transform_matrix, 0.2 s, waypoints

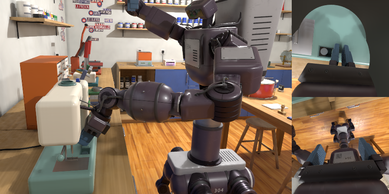R 459 -24 564, 0 0 -100, 0 -100 0, 94. L 668 398 93, 56 0 -83, 1 -100 1, 12. Camera 594 1146 445, -17 -95 -26, -98 17 3
right matrix: 1.000 0.000 0.000 0.459 0.000 -1.000 0.001 -0.024 0.000 -0.001 -1.000 0.564; gripper: 0.094
left matrix: 0.832 0.012 0.555 0.668 0.017 -1.000 -0.004 0.398 0.555 0.013 -0.832 0.093; gripper: 0.012

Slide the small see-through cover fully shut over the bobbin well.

right matrix: 1.000 0.000 0.000 0.459 0.000 -1.000 0.000 -0.023 0.000 0.000 -1.000 0.564
left matrix: 0.831 0.012 0.556 0.656 0.012 -1.000 0.003 0.394 0.556 0.005 -0.831 0.101; gripper: 0.015
